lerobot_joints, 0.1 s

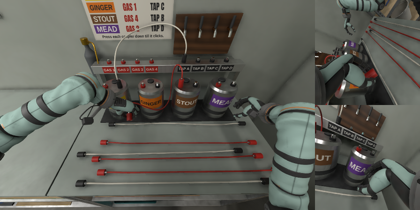R joints 30 27 20 131 64 -118 75, 535 -339 171, 35 27 -90, 89 -40 23, 34, tips 13 16 105, 17 63 106, 3 63 105. L joints 64 58 -37 116 105 -81 0, 516 99 164, 24 4 -97, -13 99 1, 17, tips 12 -24 104, 18 -53 105, 4 -53 105. Torso joints 174. Base. Head 0 32. Camera 215 -19 532, 70 1 -71, 0 -100 -1
{"right_j1.pos": 29.7, "right_j2.pos": 26.7, "right_j3.pos": 20.2, "right_j4.pos": 130.6, "right_j5.pos": 63.9, "right_j6.pos": -118.0, "right_j7.pos": 75.2, "right_grip.pos": 43, "right_thumb_x.pos": 13.2, "right_thumb_y.pos": 15.7, "right_thumb_z.pos": 104.5, "right_index_x.pos": 17.4, "right_index_y.pos": 62.9, "right_index_z.pos": 105.7, "right_middle_x.pos": 3.1, "right_middle_y.pos": 62.6, "right_middle_z.pos": 105.3, "left_j1.pos": 64.5, "left_j2.pos": 58.5, "left_j3.pos": -37.4, "left_j4.pos": 115.7, "left_j5.pos": 104.8, "left_j6.pos": -81.0, "left_j7.pos": -0.2, "left_grip.pos": 21, "left_thumb_x.pos": 12.2, "left_thumb_y.pos": -23.5, "left_thumb_z.pos": 104.2, "left_index_x.pos": 17.8, "left_index_y.pos": -53.1, "left_index_z.pos": 105.4, "left_middle_x.pos": 3.6, "left_middle_y.pos": -53.3, "left_middle_z.pos": 105.1, "t1.pos": 174.0, "forward.pos": 0.0, "left.pos": 0.0, "turn_left.pos": 0.0, "pan.pos": -0.1, "tilt.pos": 31.9}

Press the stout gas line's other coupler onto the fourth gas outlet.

{"right_j1.pos": 29.7, "right_j2.pos": 26.7, "right_j3.pos": 20.2, "right_j4.pos": 130.6, "right_j5.pos": 63.9, "right_j6.pos": -118.0, "right_j7.pos": 75.1, "right_grip.pos": 43, "right_thumb_x.pos": 13.1, "right_thumb_y.pos": 14.9, "right_thumb_z.pos": 104.6, "right_index_x.pos": 17.4, "right_index_y.pos": 62.7, "right_index_z.pos": 105.7, "right_middle_x.pos": 3.1, "right_middle_y.pos": 63.1, "right_middle_z.pos": 105.3, "left_j1.pos": 66.4, "left_j2.pos": 57.8, "left_j3.pos": -37.5, "left_j4.pos": 118.0, "left_j5.pos": 99.7, "left_j6.pos": -80.9, "left_j7.pos": 1.9, "left_grip.pos": 3, "left_thumb_x.pos": 13.0, "left_thumb_y.pos": -39.4, "left_thumb_z.pos": 99.2, "left_index_x.pos": 17.2, "left_index_y.pos": -42.7, "left_index_z.pos": 102.2, "left_middle_x.pos": 3.3, "left_middle_y.pos": -47.6, "left_middle_z.pos": 103.1, "t1.pos": 174.0, "forward.pos": 0.0, "left.pos": 0.0, "turn_left.pos": 0.0, "pan.pos": -0.1, "tilt.pos": 32.0}
